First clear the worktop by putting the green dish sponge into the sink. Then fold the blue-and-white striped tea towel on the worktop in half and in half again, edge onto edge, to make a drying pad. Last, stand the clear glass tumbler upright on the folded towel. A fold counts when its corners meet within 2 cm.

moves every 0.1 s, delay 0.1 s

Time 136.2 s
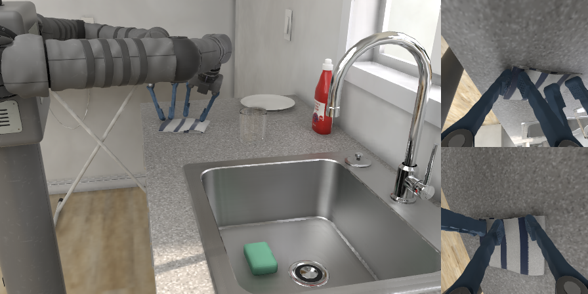C523 R481616576472590533595531498039e480549474 L459619576513592462599485498011e374557635

R501490497
R502476495
R503460493
R504451491
R506447487
R511447483500501500511
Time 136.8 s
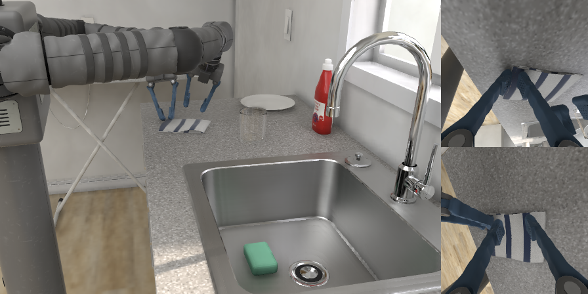C523 R482605574472590533595531498039e482543471 L459619576513592462599485498011e374557635

R517453475501503497500
R525462467502507494524
R532475458502510491500
R538486453502512490515
R540494450502512490500
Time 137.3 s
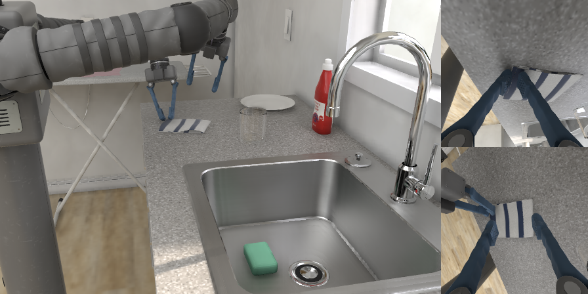C523 R490586562480591537597525491063e486530457 L459619576513592462599485498011e374557635

R541497449503512490513
R541498449503512490500
R541498450503512489512
R539498451502512490500
R537498455502511490506
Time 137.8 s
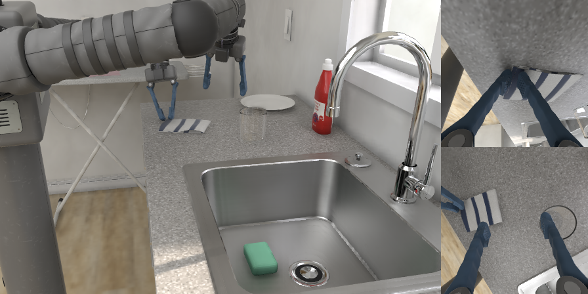C523 R508584541502590543596510474099e490528431 L459619576513592462599485498011e374557635

R530498463501509492500
R522499473501507494500
R513499484
hold
hold
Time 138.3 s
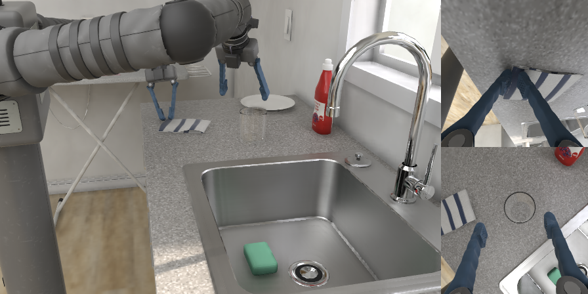C523 R520583526517588544593501463105e489527416 L459619576513592462599485498011e374557635

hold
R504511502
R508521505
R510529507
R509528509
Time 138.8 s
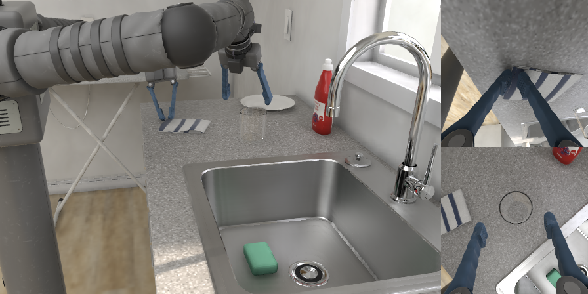C523 R522587526518588543592500462105e489529416 L459619576513592462599485498011e374557635

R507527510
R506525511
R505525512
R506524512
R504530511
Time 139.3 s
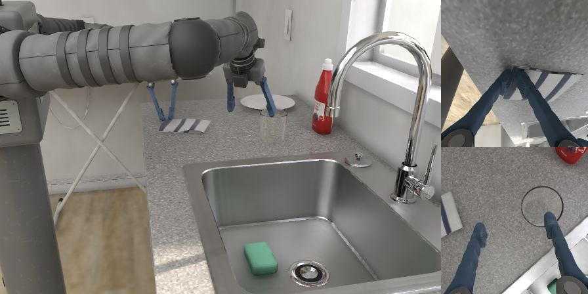C523 R525596530519588544592499462106e491535421 L459619576513592462599485498011e374557635

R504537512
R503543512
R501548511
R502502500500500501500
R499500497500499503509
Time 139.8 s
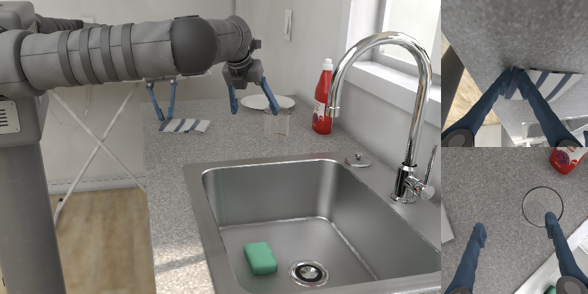C523 R529598535530586541591488460109e491535427 L458619576513592462599485498011e374557635

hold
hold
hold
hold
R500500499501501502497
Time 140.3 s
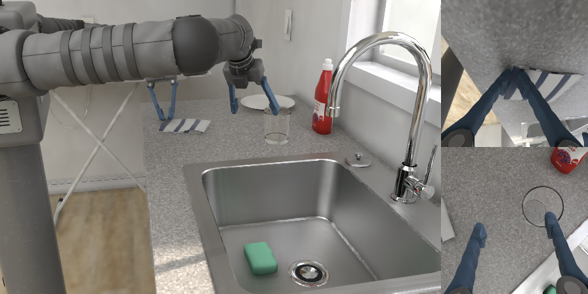C523 R528597534527587542592491461108e491534426 L459619576513592462599485498011e374557635

R500497499
R500489499
R500480499
R505475497
R510477493501500502505
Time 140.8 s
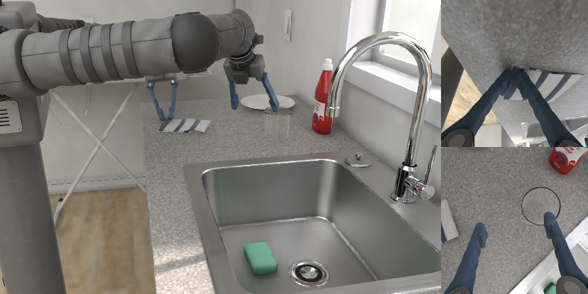C523 R528593534526587542591492460105e491533425 L459619576513592462599485498011e374557635

R519486487502501504500
R526494483502501506507
R528499481502502506500
R525502483502501506500
R516502489
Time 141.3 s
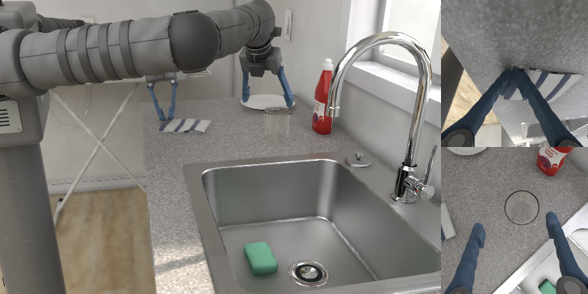C523 R537589528520587544591500459112e491532422 L459619576513592462599485498011e374557635

hold
hold
hold
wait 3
R502508504
R504516508
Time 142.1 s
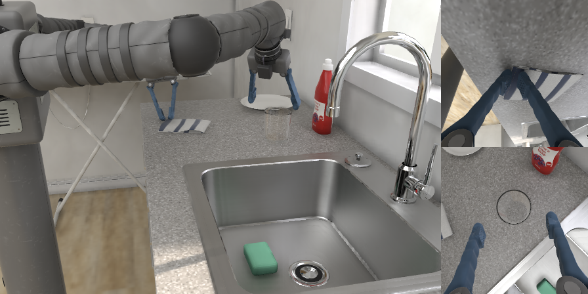C523 R540589526518587545591502459112e491533422 L459619576513592462599485498011e374557635

R506523511
R506524512500501500497
R506524512
R505525513
R506524512
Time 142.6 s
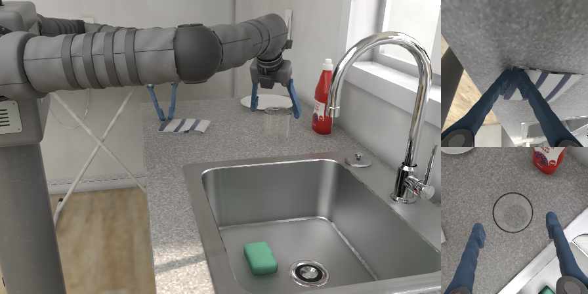C523 R542597530518587545591502458111e491538427 L459619576513592462599485498011e374557635

R506524512
R506523512
R506521511
R504515508
hold
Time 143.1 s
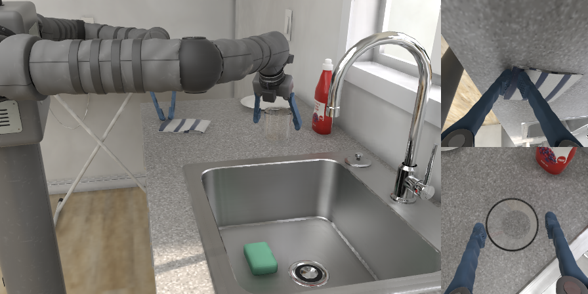C523 R545608535519588545591502458109e492544434 L459619576513592462599485498011e374557635

hold
R500500500
hold
R500500500500500500460
R500500500500500500460
R500500500500500500460
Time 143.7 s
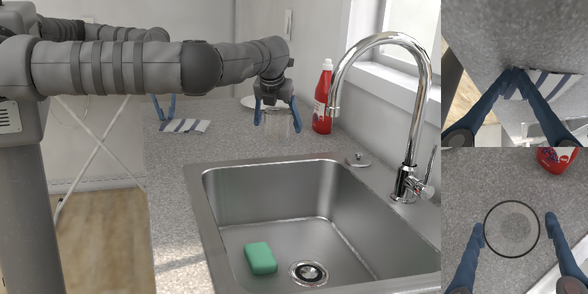C523 R545609536519587545591502458109e492545435 L459619576513592462599485498011e374557635

hold
R500500500500500500469
hold
R500498500
R500487500
R499474501
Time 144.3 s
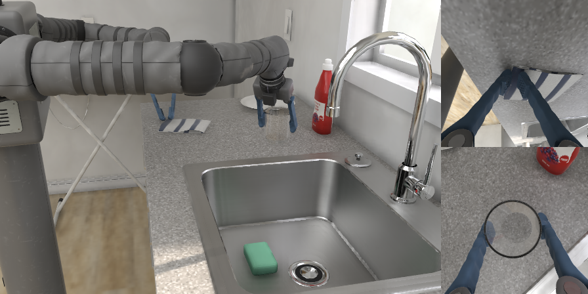C523 R545609536519587545591502458079e492545435 L459619576513592462599485498011e374557635

R493462503500499500500
R484459507500497500500
R469466513500493500500
R455476519500489500500
R445488523500487500500
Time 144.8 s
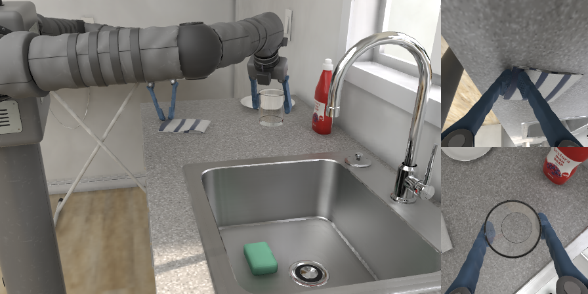C523 R540596538518587545592502461079e491538434 L459619576513592462599485498011e374557635

R440494525500486500500
R439498526500486501500
R438498527500486501500
R439499526500486501500
R438499526500486501500
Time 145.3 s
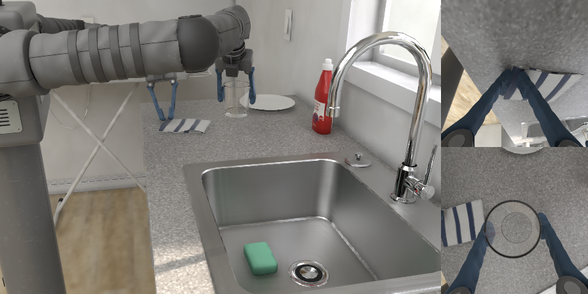C523 R513593550507587548598502482079e491535436 L459619576513592462599485498011e374557635

R438499525500486500500
R439499525500486500500
R440500525500486500500
R442502524500486501500
R451507520500489501500
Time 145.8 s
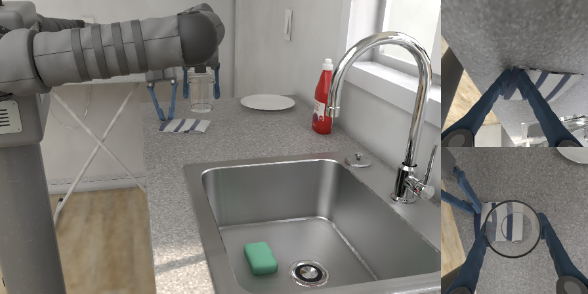C523 R486593561497588548600501503079e490534445 L459619576513592462599485498011e374557635

R463514515501492501500
R478520509501495500500
R488522505
R496516502500499500500
hold
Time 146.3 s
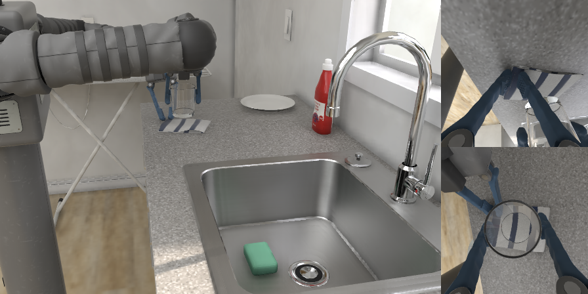C523 R473600566492587548599502513079e489538452 L459619576513592462599485498011e374557635

R500502500
hold
hold
R500504500
R500508500
R501512500
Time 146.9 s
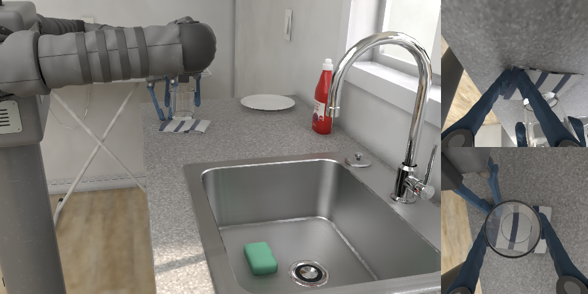C523 R473602567492587548599502513079e489539453 L459619576513592462599485498011e374557635

R501512500
R500512499
R500511499
R500508500
hold
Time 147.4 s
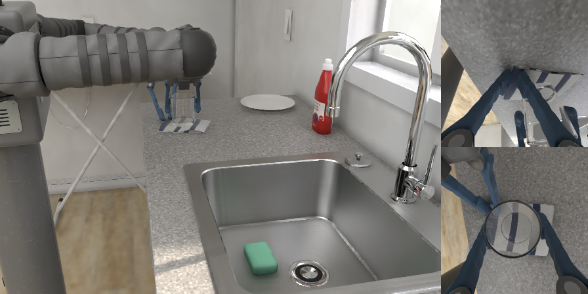C523 R473607566492587548599502513079e489543453 L459619576513592462599485498011e374557635

R500500500
hold
hold
hold
R500501500500500500525
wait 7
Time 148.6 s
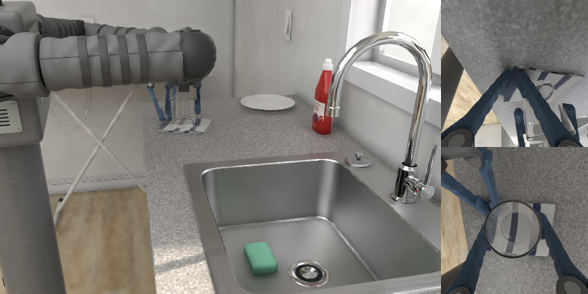C523 R473608566492587548599502513079e489543453 L459619576513592462599485498011e374557635

hold
hold
R501494498 L500500500
R501485494 L499498500
R502474489 L498496500
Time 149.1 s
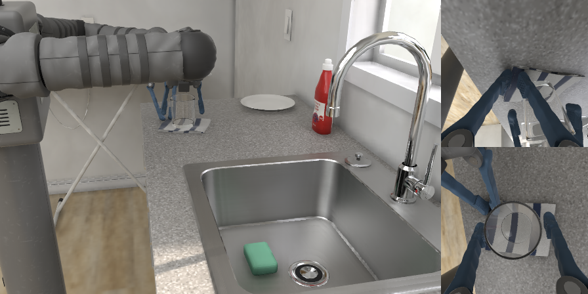C523 R473608566492587548599502513104e489543453 L459619576513592462599485498011e374557635

R501468486 L495495500
R501465486 L493493500
R502465486 L491491501
R502461487 L491488502
R502454488 L492486504
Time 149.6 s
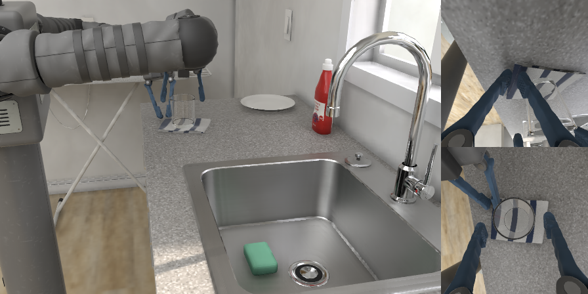C523 R474596562492587548599502513104e490535447 L457617576513592462599485498011e372556635

R501448488 L495487504
R501445489 L497492503
R502450490
R501459492
R500473495
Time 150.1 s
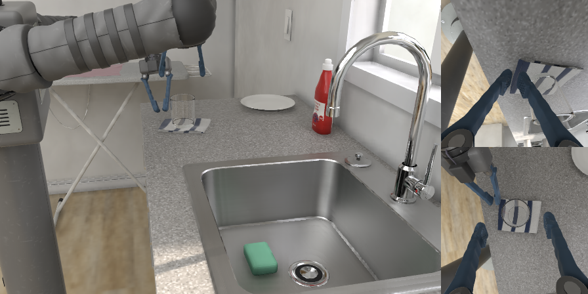C523 R474575556492587548599502513104e488523441 L454612577513592462599485498011e369554636

hold
hold
hold
hold
L499491507500500500511
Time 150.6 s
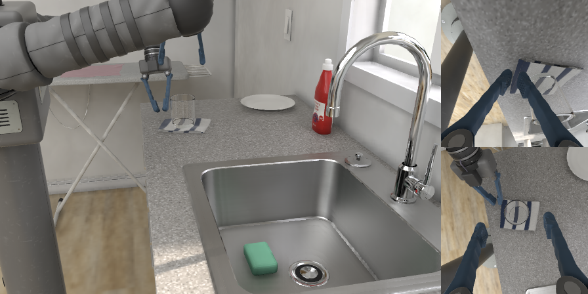C523 R475566555492587548599502513104e488519441 L454612577513592462599485498011e369554636

L498481515500500500526
L497470523
L496464527500500500540
L496462528
L496462529500500500508
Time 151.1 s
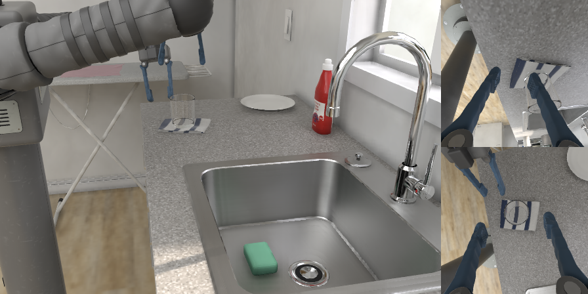C523 R475566555492587548599502513104e488519441 L453602585513592462599485498052e366551636

L496468525
L497475519
L498485511
hold
hold
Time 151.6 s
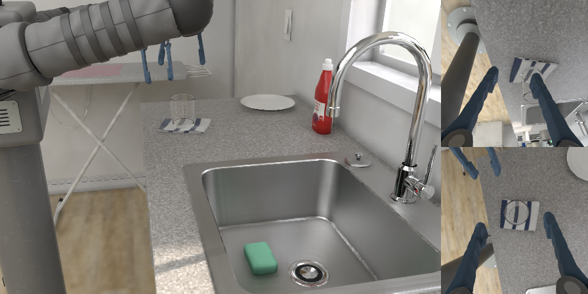C523 R475566555492587548599502513104e488520441 L452590594513591462599485498059e363547636

hold
hold
hold
hold
hold
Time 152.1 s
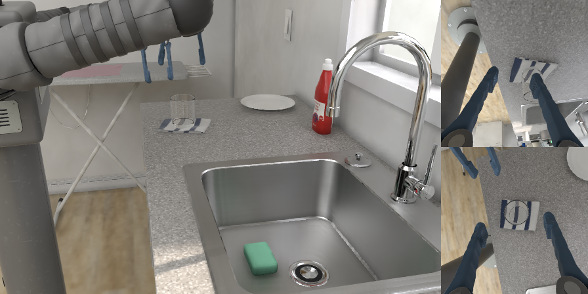C523 R475566555492587548599502513104e488519441 L452590594513592462599485498059e363547636

hold
hold
hold
hold
hold
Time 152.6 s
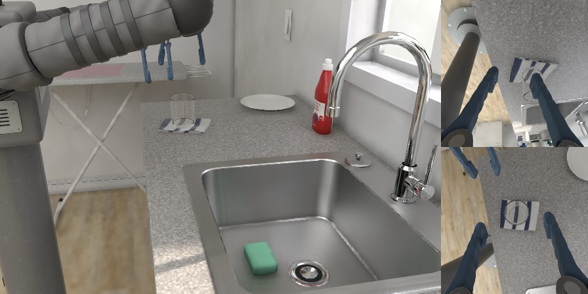C523 R475566555492587548599502513104e488519441 L452590594513592462599485498059e363547636

done
